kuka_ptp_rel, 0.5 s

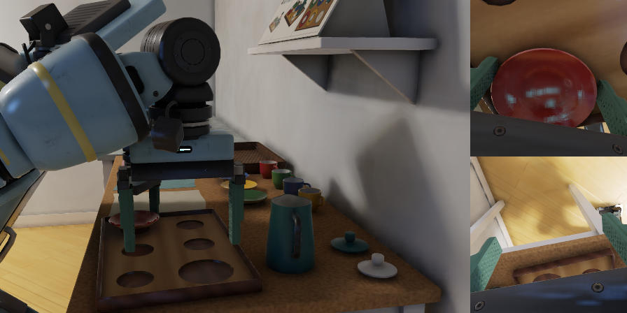R joints 154 88 -93 104 -82 115 -73, 392 -531 181, 0 0 -100, -100 0 0, 110. L joints 129 5 -92 116 93 -87 81, 339 -46 38, 0 0 -100, -49 -87 0, 106. Torso joints 282. Base. Camera 352 -1037 378, 19 96 -20, 98 -20 0

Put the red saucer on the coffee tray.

R: PTP_REL {A1 0.06, A2 0.00, A3 0.05, A4 -0.01, A5 0.02, A6 0.07, A7 0.00}
L: PTP_REL {A1 -0.01, A2 -0.32, A3 -1.65, A4 -0.01, A5 -0.76, A6 1.49, A7 0.24}
L: GRIP(99.7)
